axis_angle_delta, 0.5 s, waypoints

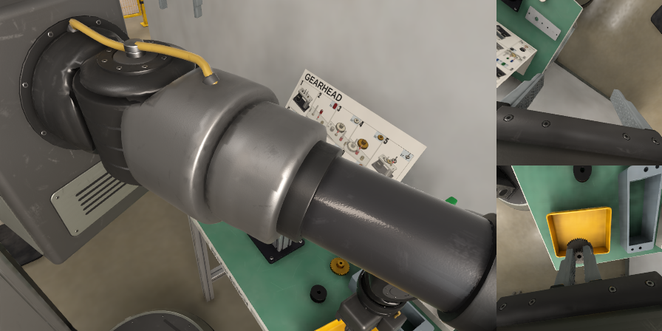R 212 -503 946, -1 0 -100, 92 -40 -1, 14. L 581 188 1257, 0 0 -100, 0 100 0, 110. Base. Camera -93 -473 1554, 61 41 -68, 55 -83 0

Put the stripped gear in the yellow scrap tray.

right position: -0.1 -0.2 -8.0; rotation: 0.14 -0.97 0.21 0.3; gripper: 0.0
left position: 0.1 0.0 0.0
base: 0.0 0.0 0.0
